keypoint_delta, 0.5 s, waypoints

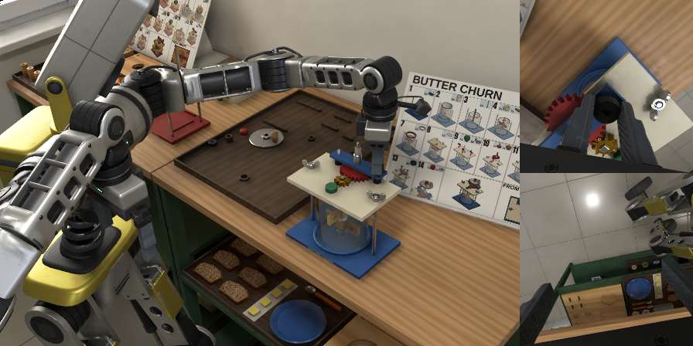R -259 638 747, 0 100 0, -71 0 70, 110. L 193 758 1072, 0 100 0, -24 0 -97, 25. Base. Camera 970, -4 58 81, 100 7 0

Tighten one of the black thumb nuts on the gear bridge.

L500500500497500485503500515 B500500500
